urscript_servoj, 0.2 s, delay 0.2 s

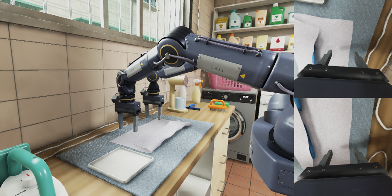R joints 6 72 30 48 -51 74 -64, 648 -136 37, -2 0 -100, 100 0 -2, 70. L joints -6 74 12 42 -32 71 -67, 655 85 37, -2 0 -100, 100 0 -2, 70. Torso joints 525. Base. Camera 187 697 305, 51 -84 -17, -86 -52 1
servoj([0.0974, 1.2640, 0.5241, 0.8446, -0.8909, 1.2894, -1.1174]) # right
rq_move(94) # right
servoj([-0.1070, 1.3002, 0.2034, 0.7351, -0.5665, 1.2450, -1.1753]) # left
rq_move(93) # left
set_torso([0.525])
set_base([0.000, 0.000, 0.0000])

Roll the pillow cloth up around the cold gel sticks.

servoj([0.1170, 1.3077, 0.5352, 0.8401, -0.9189, 1.2652, -1.1142]) # right
rq_move(119) # right
servoj([-0.0961, 1.3492, 0.1973, 0.7105, -0.5692, 1.2266, -1.1823]) # left
rq_move(120) # left
set_base([0.000, 0.000, -0.0002])
